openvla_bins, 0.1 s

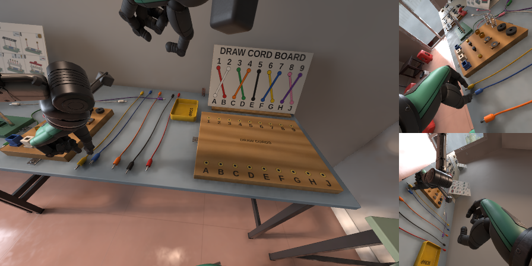R -75 -163 250, -26 16 95, -92 -34 -20, 14, tips 17 27 106, 17 67 107, 6 43 74, -10 40 66, -21 39 60. L -319 47 364, -5 72 69, 99 11 -4, 8, tips 15 -31 124, 15 -64 126, 6 -44 74, -10 -40 66, -21 -39 60. Base. Camera 1162, 6 -72 -69

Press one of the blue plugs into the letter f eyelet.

128 128 128 128 128 128 37 128 128 128 128 128 128 128 128 128 128 128 128 128 128 128 128 131 133 128 128 128 14 127 132 130 127 124 129 128 128 130 128 129 130 128 129 129 128 128 128
